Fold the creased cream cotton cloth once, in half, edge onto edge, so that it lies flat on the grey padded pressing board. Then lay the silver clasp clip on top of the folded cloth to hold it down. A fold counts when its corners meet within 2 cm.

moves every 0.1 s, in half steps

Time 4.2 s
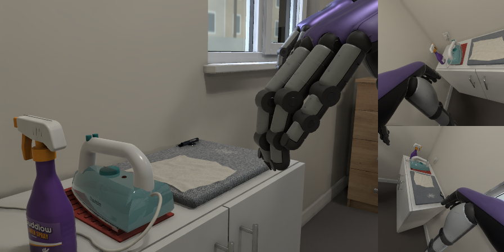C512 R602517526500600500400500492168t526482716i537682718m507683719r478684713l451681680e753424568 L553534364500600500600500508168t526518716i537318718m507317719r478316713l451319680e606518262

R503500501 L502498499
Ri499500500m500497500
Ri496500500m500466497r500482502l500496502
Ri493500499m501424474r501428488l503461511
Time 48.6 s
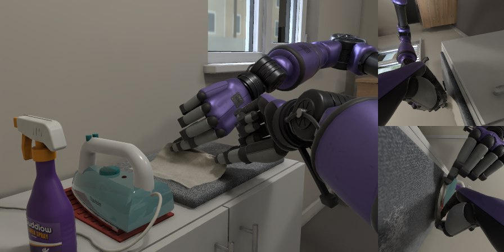C512 R491564480417552520480507402000t527571716i529595718m512579610r482576598l461574588e648499577 L522564450425545549449509414000t526429716i529405719m512421610r482424597l461426589e588555275

Lt503476491
hold
hold
hold
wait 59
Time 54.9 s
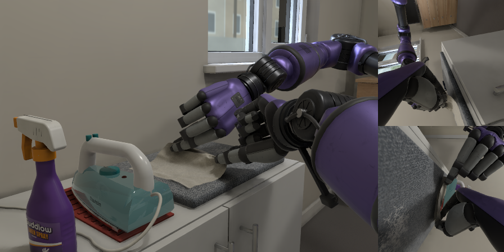C512 R491564480417552520480507402000t527571716i529595718m512579610r482576598l461574588e648499577 L522564450425545549449509414000t526429716i529405719m512421610r482424597l461426589e588555275

hold
hold
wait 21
R501494497503500498500 L503496496502500499500
R497490495504500495500 L499492494503498496500
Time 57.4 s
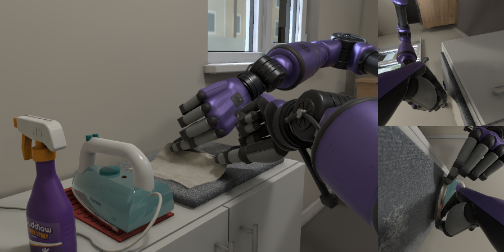C512 R491563480417552521481508402000t527571716i529595718m512579610r482576598l461574588e647498576 L522564449426545549449510414000t526429716i529405719m512421610r482424597l461426589e589556274

R493486492506500494500 L497488490504500495500
R494488494506500494500 L496488493506500494500
R493488492506500494500 L496490493508500493500
R494486490508502493500 L494490494508500493500
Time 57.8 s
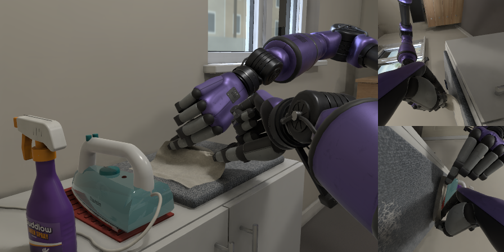C512 R489561478420555523482513403000t527571716i529595718m512579610r482576598l461574588e645491572 L520562448428546551450516415000t526429716i529405719m512421610r482424597l461426589e589557273

R494486490510502492500 L492488490508500493500
R492484490510500492500 L491488489508500493500
R491486491509500491500 L493488488510500492500
R490486487507500492500 L492488486510500492500
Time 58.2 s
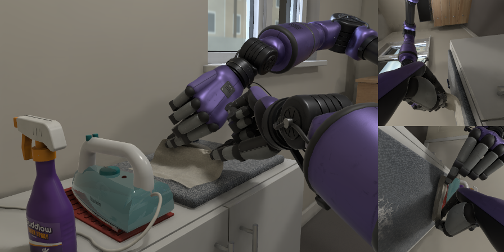C512 R487559477423558526482520404000t527571716i529595718m512579610r482576598l461574588e640483565 L518560446430547554451523416000t526429716i529405719m512421610r482424597l461426589e590559271

R489488485510502492500 L489490485509498491500
R489490488510502492500 L489492488509498491500
R490494487510500492500 L489492488511500491500e506530499
R489494488510500492500 L488494486511500491500
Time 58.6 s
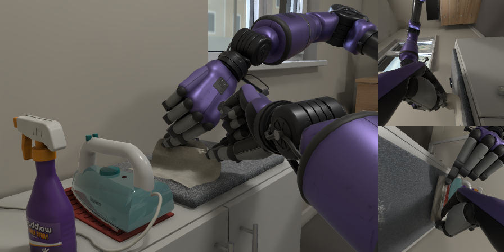C512 R485558474427561531484529406000t527571716i529595718m512579610r482576598l461574588e635477557 L515558443434548558453534418000t526429716i529405719m512421610r482424597l461426589e591562269

R488494486510500492500 L489494485510500492500
R489494484510500492500 L491498489510500492500
R490500487510500492500 L491500489510498492500
R491500489510500492500 L491502489509498491500
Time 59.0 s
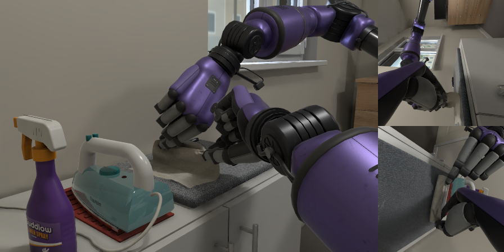C512 R482558471431564535486536408000t527571716i529595718m512579610r482576598l461574588e629473549 L513558441437548561455542421000t526429716i529405719m512421610r482424597l461426589e592568268

R493498488508500493500e452506458 L491500489510498492500
R493498488506500494500e451514465 L494500490508500493500
R494502490506500494500e451520470 L495504491506500494500
R493500492505502497500e455520472 L493500492507498496500
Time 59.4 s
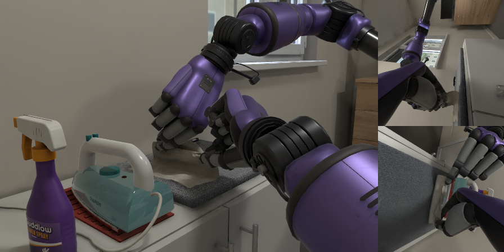C512 R480559469435566539489542410000t527571716i529595718m512579610r482576598l461574588e623473544 L511559438440548564458549424000t526429716i529405719m512421610r482424597l461426589e593573268

R499500494503500498500 L499498494503498498500
hold
hold
L504498503
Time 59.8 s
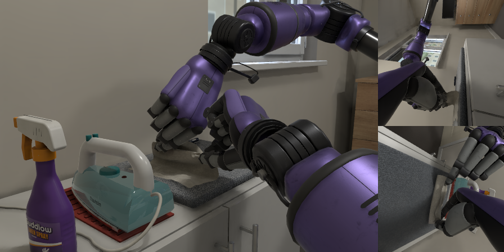C512 R480559468436565540489544411000t527571716i529595718m512579610r482576598l461574588e621474543 L511559438440547564459550424000t526429716i529405719m512421610r482424597l461426589e594574267

hold
hold
hold
hold
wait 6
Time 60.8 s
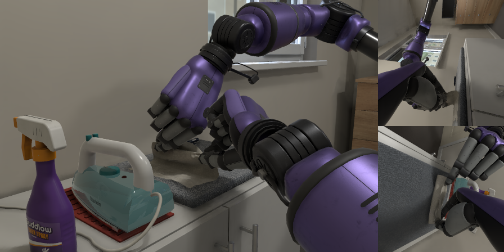C512 R480559468436565540489543411000t527571716i529595718m512579610r482576598l461574588e621474543 L511559438440547564459550424000t526429716i529405719m512421610r482424597l461426589e594574267

hold
hold
hold
hold
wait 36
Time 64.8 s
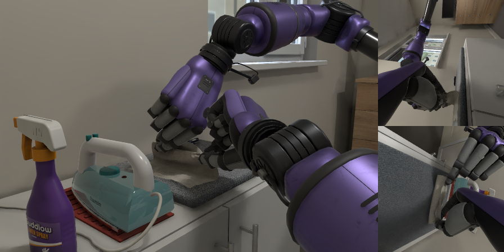C512 R480559468436565540489543411000t527571716i529595718m512579610r482576598l461574588e621474543 L511559438440547564459550424000t526429716i529405719m512421610r482424597l461426589e594574267

hold
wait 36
R501500497502500499500e470516483 L501500497501500497500
R498502497505500497500e462522478 L497502495504500495500
R494504494506502494500e457524471 L494504494506500494500
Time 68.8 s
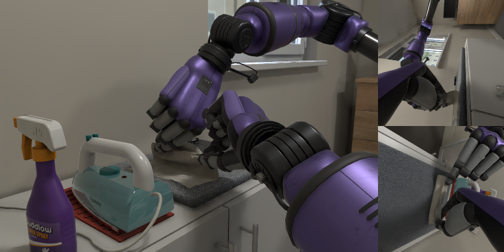C512 R480559468437566541490545412000t527571716i529595718m512579610r482576598l461574588e620475543 L510560437441548565460553425000t526429716i529405719m512421610r482424597l461426589e594575267

R493506492506502494500e453526469 L493508492506500494500
R492504490506500494500 L493502492507500496500
R492504490506500494500e454524466 L496504493506500494500
R491506491507500496500e454528466 L494508494506500494500
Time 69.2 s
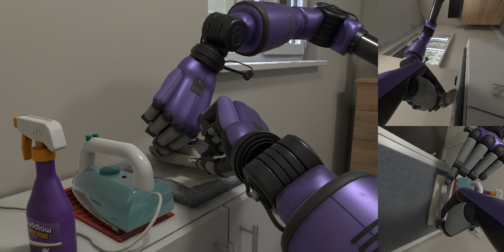C512 R478561466440567543492549413000t527571716i529595718m512579610r482576598l461574588e614477539 L509561436443547567462557427000t526429716i529405719m512421610r482424597l461426589e596581268

R490510494507500496500e454530466 L493508495506500494500
R493510492507500496500e453530465 L493512495506500494500
R492506490507500496500 L493506495508498493500
R492508490506500494500e454528462 L497508495506498494500
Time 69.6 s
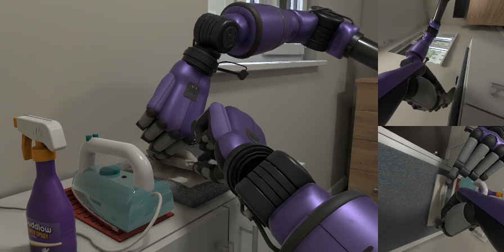C512 R476563465443567547495554416000t527571716i529595718m512579610r482576598l461574588e609481534 L507563435445546570465563431000t526429716i529405719m512421610r482424597l461426589e597586269

R492508490504502495500e455534465 L497512495504498495500
R494510494505502497500e459534468 L495510496504500495500
R494510494505500497500 L496512497504500495500
R493508495505500497500e463530470 L495506496505500497500
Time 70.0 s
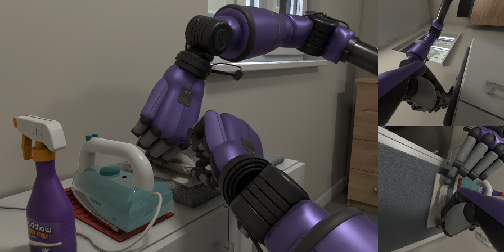C512 R474566463446568550496557418000t527571716i529595718m512579610r482576598l461574588e604484530 L505566434447546572467567433000t526429716i529405719m512421610r482424597l461426589e599591270

R495504496505500497500e464534472 L499508498505500497500
R499506498 L499508498503498496500
R499512498503500498500 L500512500503498496500
hold
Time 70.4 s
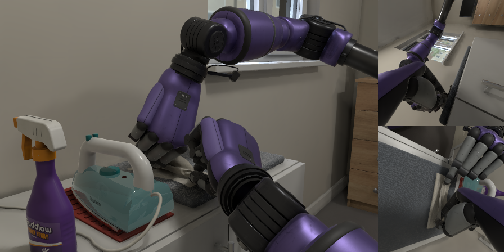C512 R473568463447568551498559419000t527571716i529595718m512579610r482576598l461574588e601487528 L505568434448545572469569435000t526429716i529405719m512421610r482424597l461426589e600594271

hold
hold
L503500501
hold
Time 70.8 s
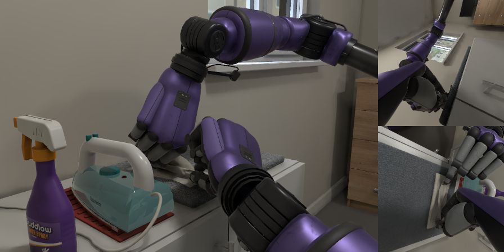C512 R473568463447567552497559420000t527571716i529595718m512579610r482576598l461574588e601487528 L505568434448545572469569435000t526429716i529405719m512421610r482424597l461426589e600595272

hold
hold
L502496499
hold
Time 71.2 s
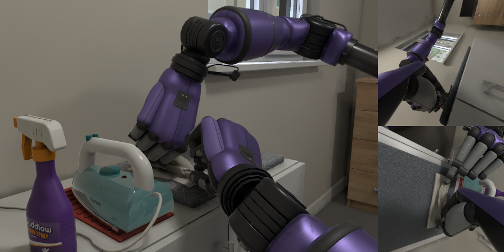C512 R473568463447567551497559420000t527571716i529595718m512579610r482576598l461574588e601487528 L505568434448545572469569435000t526429716i529405719m512421610r482424597l461426589e600595272

hold
hold
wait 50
R502494503l501499501 L504494503
R504492507t501516494i503482493m500499503r500499503l501499502 L506490506t503482494i504519493m500501503r500501503l501501502
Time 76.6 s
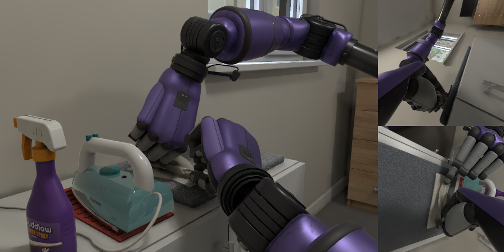C512 R473568463447567552497559420000t527571716i529595718m512579610r482576598l461574589e601487528 L505568434448545573469569435000t526429716i529405719m512421610r482424597l461426589e600595272

R503490510t500502499i501496498m499498509r500497507l501498504 L507486508t502497498i501505498m499502508r500503507l502504508
R503490510t499491502i499506501m499500511r500496513l502496512 L508486507t500507501i499495501m499502516r500504514l501502509
R503490510t499483502i498514501m499499515r500498508l501497507 L506488506t500517502i497485501m500501510r500502508l501503511
R503490510t499488502i498511502m500499510 L506488506t500511502i498490501m500500504
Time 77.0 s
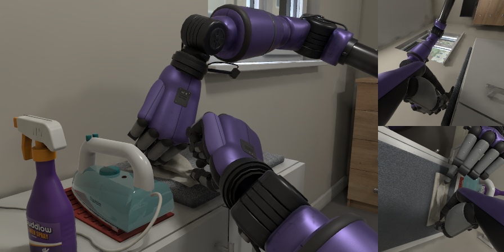C512 R473566465447567551498559420000t526566716i528598718m511577620r483571609l462569598e602487529 L506566435448545572469569435000t526433717i528403719m511424623r482429609l462430597e600593272

R503488510t500488501i498512501m500499506r500500504l500500503 L507486508t500511500i498489500m500500504r500500504l501502505
R503488510t500497500i499504500m500500502r500500504 L507486508t500502500i499497500
R503490510t500490500i499510500r500500504l501500503 L507488508t500509500i499490500m499500504r500500504
R500492509i499509500r500499503l501500503 L506490506t500509500i499490500m499500502r500501502
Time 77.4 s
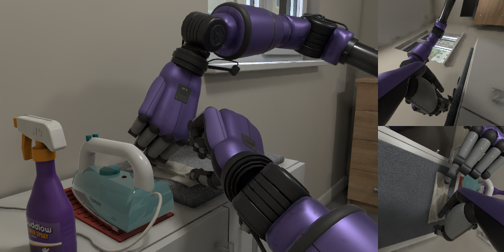C512 R473564467447567551498559420017t526551718i527611719m511577630r483571613l462569602e603486530 L506564437448545572469569435014t526447718i527390719m511424629r482429614l463432604e599591273

R501494506 L505492504m500500501
Ri500503500l501499502
Li500498500
hold
Rt501500500i499500500 L503498501498500501500i500500501
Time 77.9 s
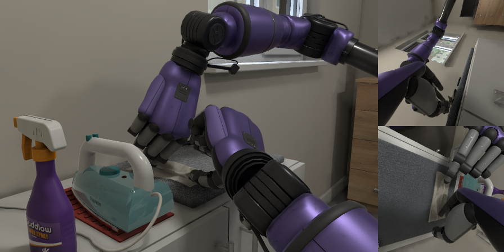C512 R473564468447567551498559420026t526545718i527618719m511577630r483570616l463568605e603486530 L507563437448545572469569435026t526454718i527382719m511423630r483430615l463432604e598591273

R503494501499500503500 L503500501496500505500i499500500
R502490499496500505500t501501500 L504500500490500508500e494488506
R504488500494500506500t500505499i500496499m500499498r500500498l500500498 L507502501488500511500t501499500i500501500
R504486500492500507500t500503500i500497500m500499500r499500500l500500499 L505500502485500515500t501500500
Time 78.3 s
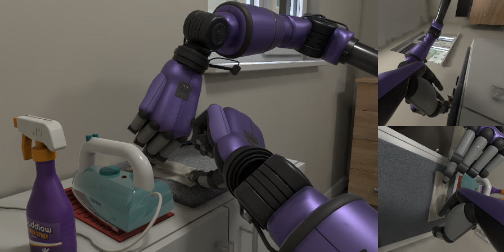C512 R473562468445567550496557418024t527547717i527617719m511577630r483570615l463568604e604486532 L507564437445546570465564431026t526454718i526382719m511424630r483430615l463432604e597587271

R503486501491498509500t500504499i500496499m500500499r500500499l500500499 L508506502483500514500t500496499i500504499m500500499r500500499l500499499
R502486503490500510500t500501500i500499500m500500501r500500501l500500501 L505504502482500517500t500497500i500503500m500500501r500500501l500499500e488470500
R503484505487500510500t500504499i500496499m500500499r500500499l501500500 L508506502480500518500t500496499i500505499m500500499r500500499l500500499
R503484505487498510500t499500501i499499501m500500501r500500501l500500501 L508504502480500518500t500500501i500502500m499500501r500500501l501500501
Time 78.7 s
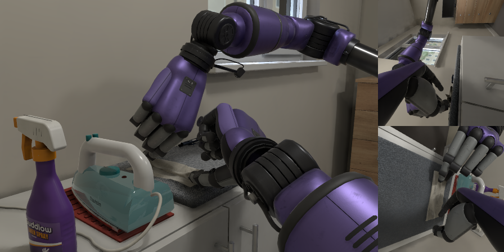C512 R473560468441566545492551414018t527551717i527614719m511576629r482570615l463568604e608487539 L507566438439547564458549424021t527451717i527385719m511424629r483430615l462431604e595579269

R501486506488498511500t500502500i500498500m499500500r500501500l501500500 L508504502479500516500t500498500i500504499m499500500r500500499l501500500
R501488506490500510500t501512497i502488497m500500496r500501496l500501496 L510506501479502516500t501492498i501508498m500500495r500499496l501499496
R502490503490500510500t500503499i500496499m500501500r500500499l501500500 L510504501482502517500t500498500i500501500m500500501r500500501l501500500
R502490503490500510500t500506499i500493499m500500497r500500497l500500498 L508506502482500517500t500495499i500504499m500500498r500500498l500500498
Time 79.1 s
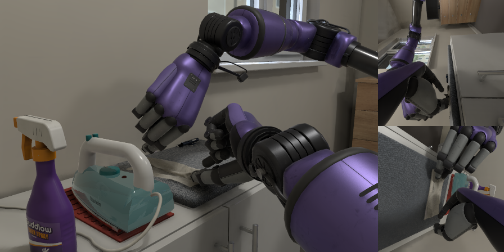C512 R472557468435565540488543411006t527559715i528606717m511576627r483571613l463569602e612489546 L508567438433547557453532418013t527446716i528391718m511424627r483429613l463431602e593570267

R503494505492498507500t500495502i499505502m500500503r500500503l500500502 L508506502483500514500t499503501i499497501m500500503r500500502l500501502
R501496506t500494502i499506502l500500502 L508502502484500513500t500495499i500505499m500499497r500499497l500500498
R501496502i499506501 L507504501485500511500t499502501i499498501m500499503r500500502l500500502
R501496502 L507502501489500509500t500494499i500505499m500500499r500500499l500499499e496486509
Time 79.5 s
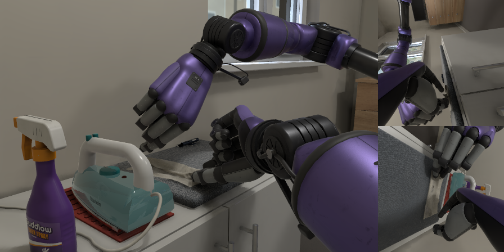C512 R472557469433564537487539409015t527552718i527612720m511576629r483571615l463568604e614491549 L508569438427546551451517415011t527445717i527391718m511424627r483429613l463432602e591564267

L507502501493502504500t500501501i499499501m500500503r500500503l500500502
Lt500503501i499498501r500500502
L502498499
L503498501500500500500
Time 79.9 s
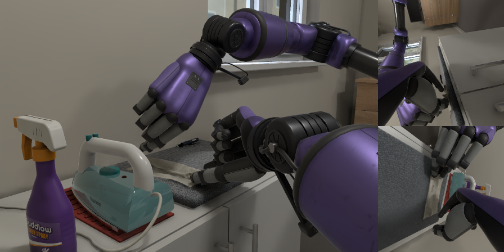C512 R472557469433564537487540409016t527552718i527612719m511576630r483571616l463568604e614491549 L509569438427546550450514415015t526447718i527389720m511424629r483429615l462432604e591561267

R503496501
hold
hold
L502498499
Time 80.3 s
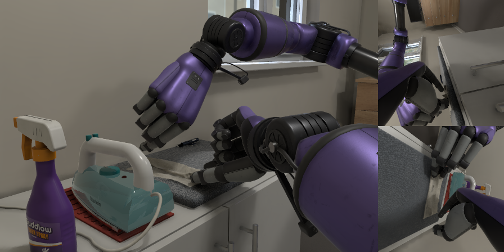C512 R472556469433564537487540409016t527552718i527612719m511576630r483571616l463568604e614491549 L509569438427546550450514415015t526447718i527388720m511424629r483429615l462432604e591561267

Lt500496499i500504499
Lt501489497i502511497m500500496r500500496l501499497
Lt501483495i502517495m500501494r500500495l501499495
Lt501484496i502515496m500501494r500500495
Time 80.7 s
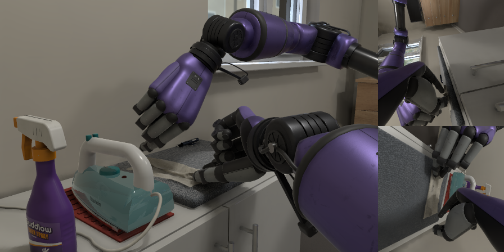C512 R472556469433564537487540409016t527552718i527612719m511576630r483571616l463568604e614491549 L509569438427546550450514415000t527436715i528400716m511424625r483429612l463431601e591561267

Lt501485495i502514495m500500494r500500495l501499496
Lt501487496i502512496m500500494r500499495l501499496
Lt501487496i502513496m500500495r500499495l501499496
Lt501487496m500500495r500499495l500499496
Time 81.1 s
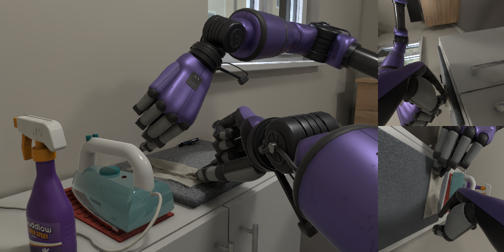C512 R472556469433564537487540409016t527552718i527612719m511576630r483571616l463568604e614491549 L509569438427546550450514415000t528430713i529406716m512424618r483429606l463429595e591562267

Lt501485496i502515495m500500495r499499495l500499496
Lt502484495i503516494m500500495r499499495l500499496
Lt501483495m500499496r499498496l500499497
Lt501482494i503518493m499498497l500499498
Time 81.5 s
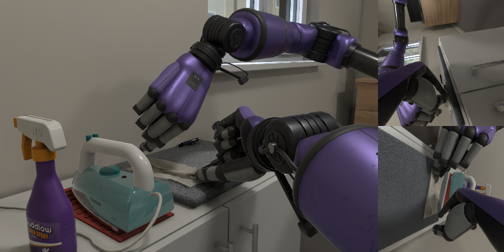C512 R472556469433564537487540409016t527552718i527612719m511576630r483571616l463568604e614491549 L509569438427546550450514415000t528429714i529405716m512424612r483428600l462428590e591562267

Lm499498498r500497498
Li503519493
Lm500499499
Lt502482494r499499499
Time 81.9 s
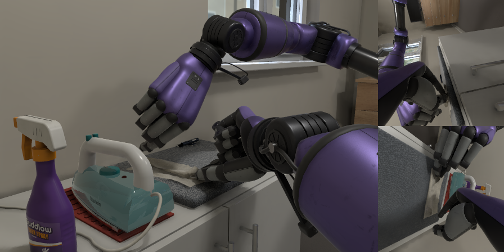C512 R472556469433564537487540409016t527552718i527612719m511576630r483571616l463568604e614491549 L509569438427546550450514415000t527429715i529406717m511421610r483425598l462427589e591561267

Lt502481493
Li504520492
Lt502481493
hold
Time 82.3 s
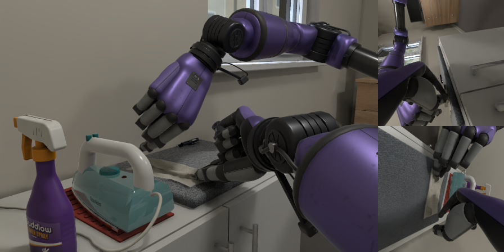C512 R472556469433564537487540409016t527552718i527612719m511576630r483571616l463568604e614491549 L509569438427546550450514415000t527429715i530406717m511421610r482425598l462427589e591561267

hold
L504500503
hold
hold
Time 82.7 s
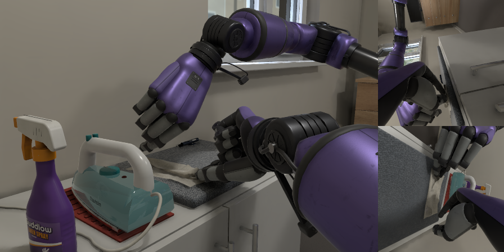C512 R472556469433564537487540409016t527552718i527612719m511576630r483571616l463568604e614491549 L509570438427546550450514415000t527429715i530406717m511421610r482425598l462427589e591562267

hold
hold
L504498503
hold
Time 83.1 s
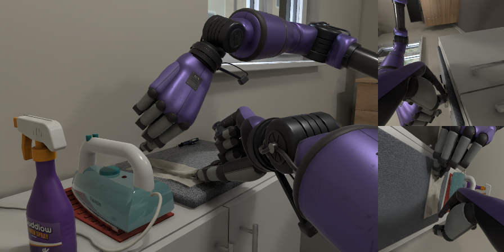C512 R472556469433564537487540409016t527552718i527612719m511576630r483571616l463568604e614491549 L509570438427546550450514415000t528429715i530406717m511421610r482425598l462427589e591562267

hold
hold
hold
L501494497502500499500
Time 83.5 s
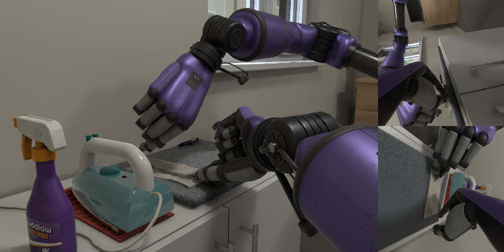C512 R472556469433564537487540409016t527552718i527612719m511576630r483571616l463568604e614491549 L509570438427546550450514415000t527430715i530406717m511421610r482425598l462427589e591562268

L500492496503500498500
L499490494504500495500
L497488495504500495500
L496486493504500495500
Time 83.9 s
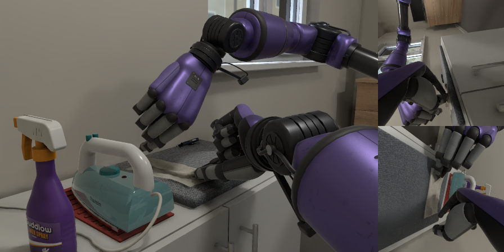C512 R472556469433564537487540409016t527552718i527612719m511576630r483571616l463568604e614491549 L508568437428546552450517415000t527430715i530407717m511421610r482425598l462427589e591563267

L498490492504500495500t502479493
L496490493505500497500
L497490495505500497500
L499490494
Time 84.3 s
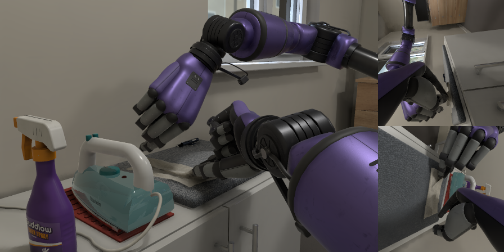C512 R472556469433564537487540409016t527552718i527612719m511576630r483571616l463568604e614491549 L507566436430547554450522416000t527429716i530406717m511421610r482425598l462427589e592564266

L500492496503498496500t502479492i503520492
L501494497
hold
Li502520492
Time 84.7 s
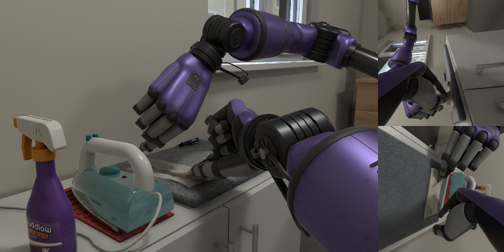C512 R472556469433564537487540409016t527552718i527612719m511576630r483571616l463568604e614491549 L507565435430548554451524416000t527429716i531406717m511421610r482425598l462427589e592564266

hold
hold
Li503520492
L503496501
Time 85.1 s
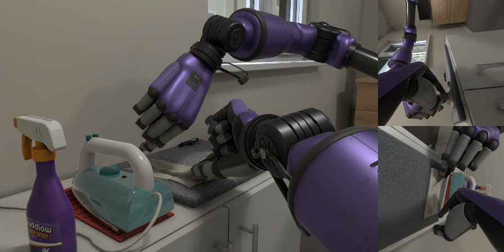C512 R472556469433564537487540409016t527552718i527612719m511576630r483571616l463568604e614491549 L507565435430547554451524416000t527430716i530407717m511421609r482425598l462427589e592564266

hold
Li503520492
hold
hold
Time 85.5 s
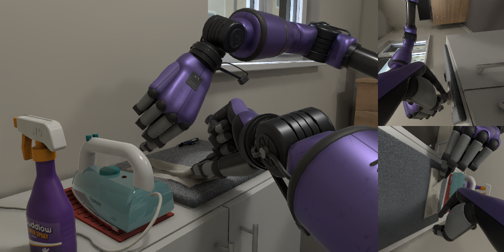C512 R472556469433564537487540409016t527552718i527612719m511576630r483571616l463568604e614491549 L507565435430547554451524416000t527430716i530407717m511421610r482425598l462427589e592564266

Li503520492
L503498501
hold
hold
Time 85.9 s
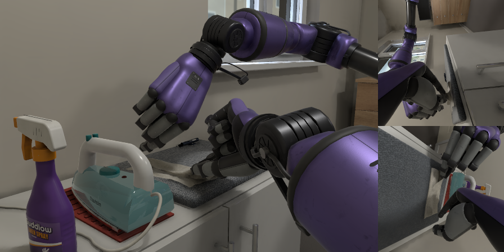C512 R472556469433564537487540409016t527552718i527612719m511576630r483571616l463568604e614491549 L507565435430547554451524416000t526430716i530407717m511421610r482425598l462427589e592564266

hold
hold
hold
Lt503477491
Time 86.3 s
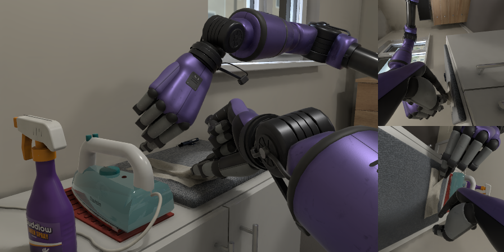C512 R472556469433564537487540409016t527552718i527612719m511576630r483571616l463568604e614491549 L507565435430547554451524416000t526430716i530408717m511421610r482425598l462427589e592564266

hold
hold
hold
hold
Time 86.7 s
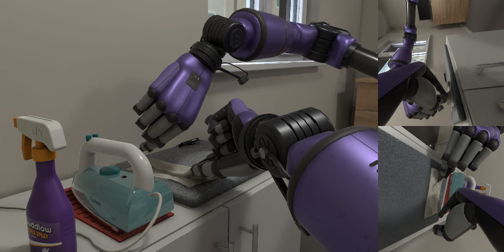C512 R472556469433564537487540409016t527552718i527612719m511576630r483571616l463568604e614491549 L507565435430547554451524416000t526430716i530408717m511421610r482425598l462427589e592564266

hold
hold
L502494499502500499500
L501492497505500497500
L499490494506500494500
